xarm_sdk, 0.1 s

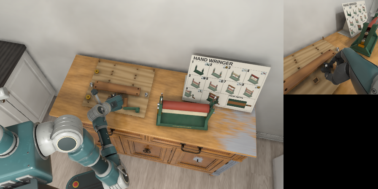R 379 -352 121, 63 0 -78, 2 -100 1, 13, tips 15 27 124, 15 65 125, 7 44 63, -10 41 57, -22 41 52. Base. Camera -254 -348 1256, 47 -12 -88, -29 -96 -2
arm.set_servo_cartesian([378.9, -352.2, 120.9, 178.9, -39.1, 1.9])
arm.set_gripper_position(113)
arm.move_thumb(15.1, 26.8, 124.0)
arm.move_index(15.0, 64.9, 125.0)
arm.move_middle(6.8, 44.2, 63.4)
arm.move_ring(-9.8, 41.5, 56.7)
arm.move_little(-21.7, 41.3, 51.5)
base.move(0.0, 0.0, 0.0)

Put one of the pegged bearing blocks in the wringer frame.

arm.set_servo_cartesian([361.0, -399.1, 154.2, 177.7, -37.6, -5.3])
arm.set_gripper_position(0)
arm.move_thumb(17.1, 47.6, 117.7)
arm.move_index(18.0, 45.2, 117.9)
arm.move_middle(6.8, 45.0, 62.9)
arm.move_ring(-10.6, 42.2, 56.1)
arm.move_little(-21.6, 42.0, 50.9)
base.move(0.0, -0.1, 0.0)
